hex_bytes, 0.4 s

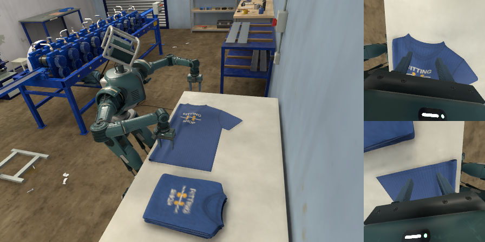R -146 865 976, -1 100 0, -96 -1 28, 60. L 44 867 1631, 0 100 1, 96 1 -27, 60. Base. Camera 1817, -4 58 81, 100 7 0

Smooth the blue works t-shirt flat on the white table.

7E577E81A8008008007577E387E819800800800749800800800
